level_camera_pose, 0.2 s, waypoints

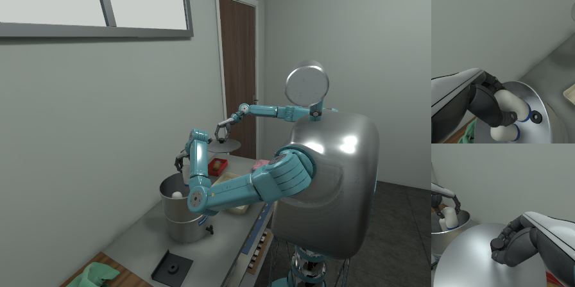R -5 480 1129, -22 80 -56, -96 -9 26, 22, tips 15 27 124, 21 67 125, 4 60 125. L -186 528 884, 0 100 1, 88 0 -48, 41, tips 16 -17 124, 22 -74 126, 4 -74 125. Base. Camera 851, -4 41 91, 100 9 0
R499620532478580444404491526022t500500500i500500500m500500500 L454632471500600501588500452041t500500500i500500500m500500500 B500500500

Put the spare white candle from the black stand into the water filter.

R499620532477580445404491527008t501509498i500494498m500497498 L454646471499600500598501480027t501482496i499512497m500507498
